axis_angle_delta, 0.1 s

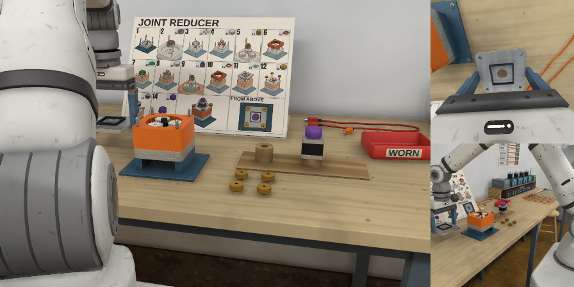R 577 202 64, 0 0 -100, 0 100 0, 98. Base. Camera -222 -220 334, 91 21 -35, 22 -97 -1

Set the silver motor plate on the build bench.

position: -0.1 0.0 -2.8; rotation: 0.45 -0.89 0.07 0.1; gripper: 9.3
base: 0.0 0.0 0.0
